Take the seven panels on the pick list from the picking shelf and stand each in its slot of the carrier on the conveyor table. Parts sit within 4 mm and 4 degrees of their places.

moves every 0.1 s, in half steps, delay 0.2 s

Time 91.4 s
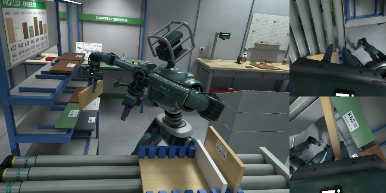C522 R427621542495595470401500517018e435586627 L493610450469595505515500599030e582581433

B507496588
B507496589
B507496589
B506496588
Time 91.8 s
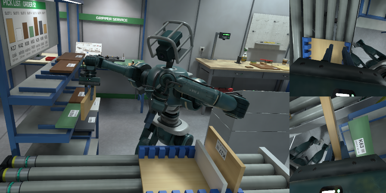C522 R433621511502595470400500492018e419586595 L519610439469595497490500600030e610581444

B506496587
B506496585
B506496582
B506496581
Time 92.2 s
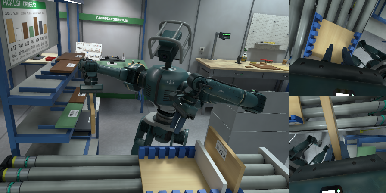C522 R446621483510595472406500467018e411586561 L548610434471595489465500594030e635581462

B506497576
B506497573
B505497569
B504497564
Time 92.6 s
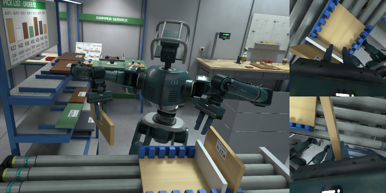C522 R464621460516595475416500446018e412586529 L574610436474595483445500583030e652581483

B504497559
B504497552
B503497547
B503498540
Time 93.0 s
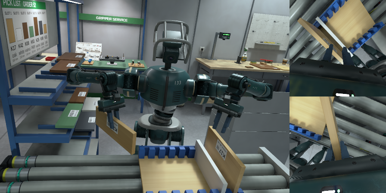C522 R482621446520595478427500432018e418586505 L594610442478595478431500572030e662581502

B503499534
B502499528
B501499520
B501499513
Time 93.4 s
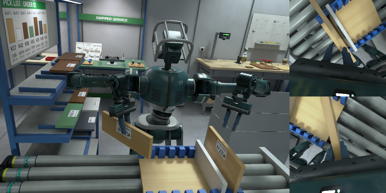C522 R493621439523595480435500424018e423586492 L606610448480595476423500564030e666581513

hold
hold
hold
hold
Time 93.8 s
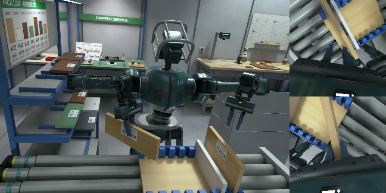C522 R497621437523595481437500422018e424586489 L609610449481595476421500561030e666581516

hold
hold
R504504499500502500500
R508512498500506500500
R515516494502514501500
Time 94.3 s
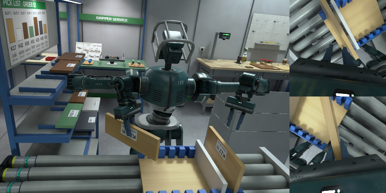C522 R497621437523595481437500422018e424586489 L609610449481595476421500561030e666581516

R524514488502522501500
R531512484502530501500
R537512483505534503500
R541510482505536503500
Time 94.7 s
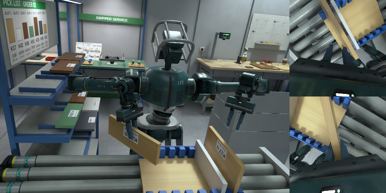C522 R501625435520596480428501431018e428585484 L609610449481595476421500561030e666581516

R541510482504538501500
R541508482504538501500
R541510482505538503500
R541510482505536503500e552484467
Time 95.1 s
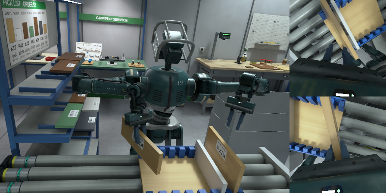C522 R509628431513597479412501452018e437583476 L609610449481595476421500561030e666581516

R539512483504536501500e549484472
R534510486502532501500
R528512489502526501500
R519514493502518501500
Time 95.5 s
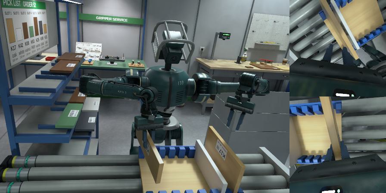C522 R517630428506598480403501478018e448581470 L609610449481595476421500561030e666581516

R511514495502510500500
hold
hold
hold
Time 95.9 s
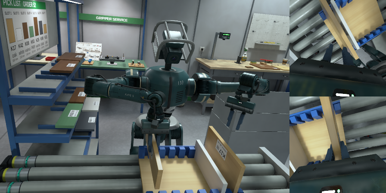C522 R521634426503598481401501489018e451582468 L609610449481595476421500561030e666581516

hold
hold
R500512498
R499524496498500500500
R499532496
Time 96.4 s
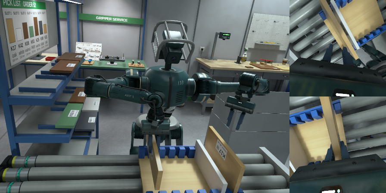C522 R521634426503598481401501489018e451582468 L609610450481595476421500561030e666581516

R501530498
R501528496
R501520494498500500500
R499518496496500499500
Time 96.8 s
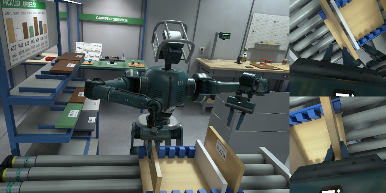C522 R521641425503598480401501489018e451585467 L609610449481595476421500561030e666581516

R500518502494500499500
R500520502494500499500
R500524502494500499500
R499530502493500497500
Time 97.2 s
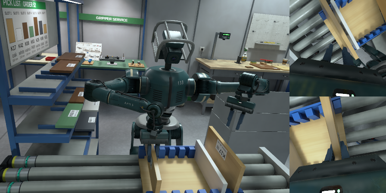C522 R521645425503597476401500489018e451587467 L609610450481595475421500561030e666581516

R499534504491500498500
R499532504494500499500e496508501
R501526504496500501500
R500518502498500500500
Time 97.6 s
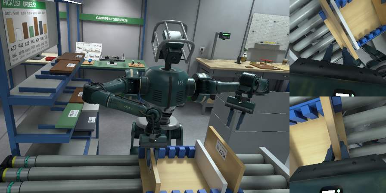C522 R521652426504596471401501489018e449590467 L609610449481595476421500561030e666581516

R500510502
R498504500
hold
hold
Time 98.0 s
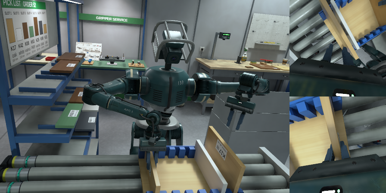C522 R521655426504595470401501489018e449591467 L609610450481595476421500561030e666581516

R500502500500500500512
hold
hold
hold
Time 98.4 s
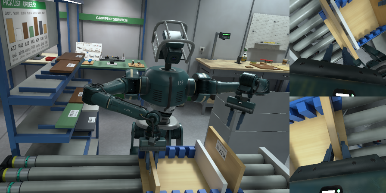C522 R521655426504595470401501489030e449591467 L609610450481595476421500561030e666581516

R500496502
R500486502
R500466500
R500444500
R494430499497496505500
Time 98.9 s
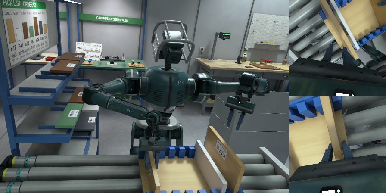C522 R521653426504595470401501489030e449590467 L609610450481595476421500561030e666581516

R484430502493486512500
R476442502490478517500e487460515
R471458501488472519500e485468516
R469470501487472522500
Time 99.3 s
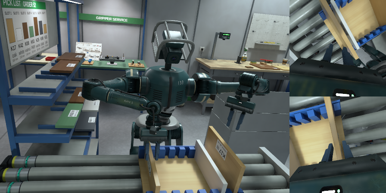C522 R519640426501594467402495482030e447583470 L609610450481595476421500561030e666581516

R469476501487472522500
R471476501487472522500
R471476501487470522500
R471474501487470522500
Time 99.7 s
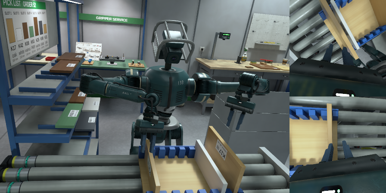C522 R512633426495591458409479464030e444579473 L609610450481595476421500561030e666581516

R469474501487472522500
R472474503487472522500
R472474503487472522500
R473472500486472520500
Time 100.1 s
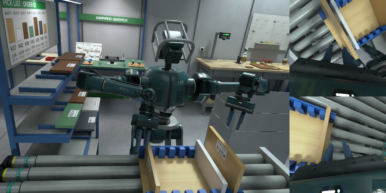C522 R506628427492585448423461449030e439577477 L609610450481595476421500561030e666581516

R471470501487472522500
R471468501487472522500
R474466502487472522500
R478460501486474518500e473490533
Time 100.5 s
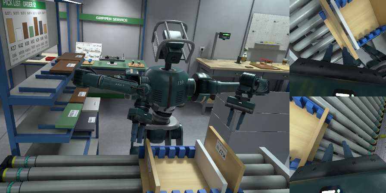C522 R501622427491578438442445440030e433576482 L609610450481595476421500561030e666581516

R480452503489478515500
R486452501493484512500
R492462500
R498478499499498502500
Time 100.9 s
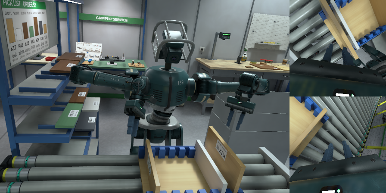C522 R496613427494571430460434437030e428575488 L609610450481595476421500561030e666581516

R500490500
R500498500
hold
hold
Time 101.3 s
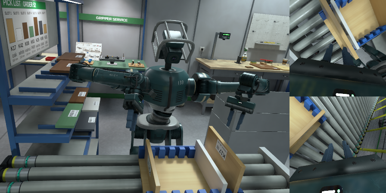C522 R495609427494570429463432437030e428574489 L609610450481595476421500561030e666581516

B500500498
B499500494
B497500487
B495499480
B493499472
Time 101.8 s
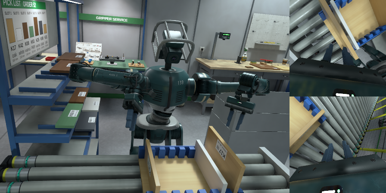C522 R494609428493570429462432437030e427574491 L608610449481595476422500562030e666581514

B492499466
B491499459
B490499453
B488499447
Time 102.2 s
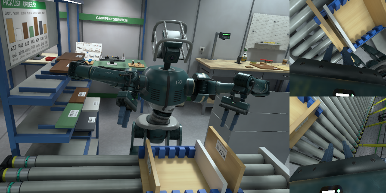C522 R483609435487570430457432441030e420574506 L598610447479595477427500569030e661581506

B487499442
B485499436
B485499431
B483499426
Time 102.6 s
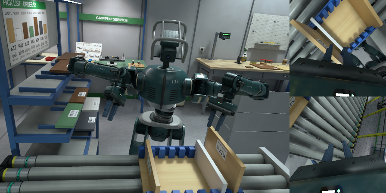C522 R464609451476570433448432448030e413574531 L579610444476595481439500579030e650581492

B483499423
B482499420
B482499418
B481499415
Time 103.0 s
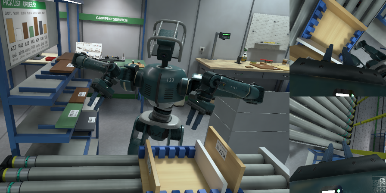C522 R442609476462570439438432460030e410574567 L553610445472595487457500590030e632581476

B480499413
B480499411
B480499412
B480499411
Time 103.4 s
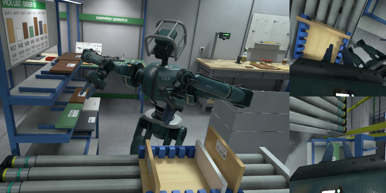C522 R425609511448570450430432477030e416574607 L525610453470595494481500598030e609581464

B480499412
B480500413
B481500415
B482499419
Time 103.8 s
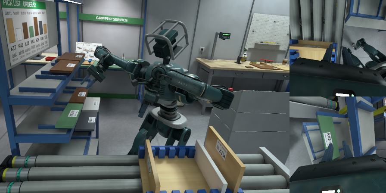C522 R417609550438570465427432495030e433574645 L499610468469595502507500600030e583581457

B483499421
B483499424
B484499429
B485499432
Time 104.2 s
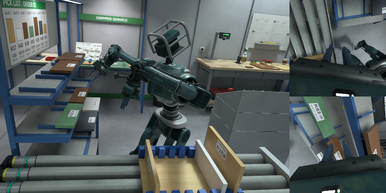C522 R418609586431570481428432512030e455574674 L479610488471595509530500595030e559581457

B486499438
B487499442
B488499448
B490499455
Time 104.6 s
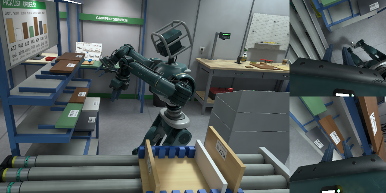C522 R426609615429570494431432526030e478574694 L466610507473595515547500588030e539581461

B491499461
B493499468
B495499475
B496499482
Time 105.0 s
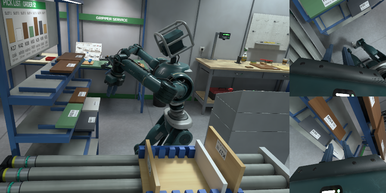C522 R433609633428570503435432535030e494574704 L460610521475595518558500581030e528581466

B497500489
hold
hold
hold
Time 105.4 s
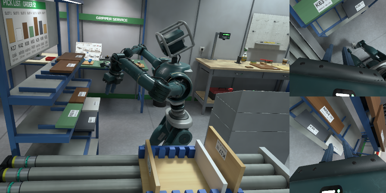C522 R437609639429570507437432538030e499574706 L458610526476595519562500579030e524581468

hold
hold
hold
hold
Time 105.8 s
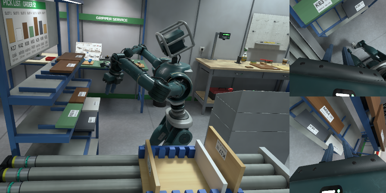C522 R437609639429570507437432537030e499574706 L459610526476595519562500579030e525581468

R500508498500498500500 L496502501499502502500
R501518496500496502500 L493506504497504505500
R500536492500492502500 L487514505495510512500
R499550488501488504500 L481520507492514516500
R498568484501484504500 L475526508489518521500
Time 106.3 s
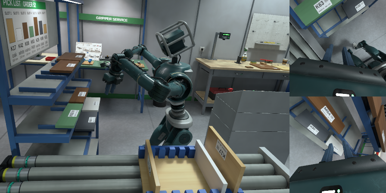C522 R437613638428569505436431535030e499576707 L457612526472594518564504576030e524581468

R501584479501482506500 L470528513487520524500
R501594477501480506500e491536506 L468532512486522526500
R501596477499478506500 L466532512484524528500
R501594477499478506500 L468532512486522528500
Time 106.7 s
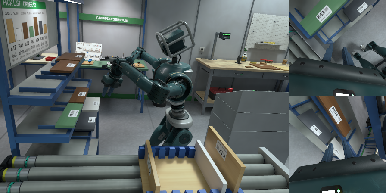C522 R437629634425566497435429527030e497583708 L451617528459590514572522565030e523583468

R503596477501480506500 L468530514486522528500
R501596477501480506500 L468530514486522528500
R501596477502478508500e486546493 L468530514486524526500
R503594477502478508500e486546491 L468528514486524526500
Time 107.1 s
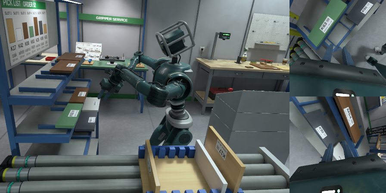C522 R437649629424563486435426516030e494593707 L444624531444582512575544550030e522587467

R503596477501478506500e487548487 L468530514486522528500e496514501
R503596477501478506500e486550485 L468530514486522528500
R503594477499478506500 L471528515486524528500
R503594477499478506500 L471530515484524526500
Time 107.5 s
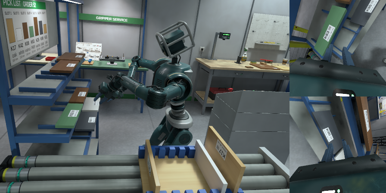C522 R437669625424560475437422505030e491603704 L438630534431571514571562532030e521590467

R501588479501480506500 L471528515486522526500
R502576481501484506500 L475526514487518524500
R503560485501486504500e493534481 L480520511490516519500
R502540489500490502500 L485512508493512514500
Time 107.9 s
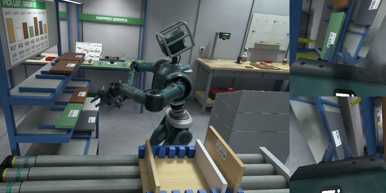C522 R438688620426557464441420496030e489614701 L432636537422560518562577513030e520595468

R501526494500494502500 L491508504496508509500
R501514498
hold
hold
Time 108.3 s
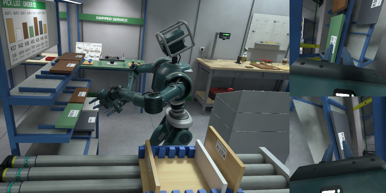C522 R438694619427556461442419493030e489618699 L430638538419555521557582506030e519597468

L500500500
hold
R498504500 L498504500
R496510499 L498512500500500502500
R491520498499500504500 L494520499499500506500
R487528499499500513500 L487528497499500513500
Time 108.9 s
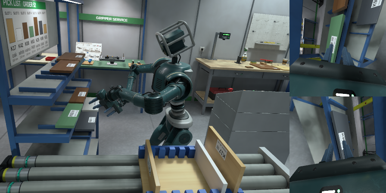C522 R438695619427556461442419493030e489618698 L429638538419555521557582507030e519598468

R484534500497500521500 L481534498498500519500
R481536498496500528500 L479536499498500527500
R477534497495500532500 L477534497496500534500
R475532498496500536500e504556466 L474532496496500536500
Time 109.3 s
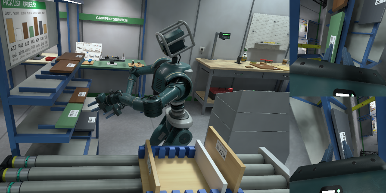C522 R435700619421547460451413494030e490628695 L427645538414546521548587506030e519606469

R473528498496500536500 L471528499497500538500
R472522496494500536500 L471522499497500538500
R470516497494500536500 L471516499496500536500e496552519
R472510496496500534500 L473510498496500534500
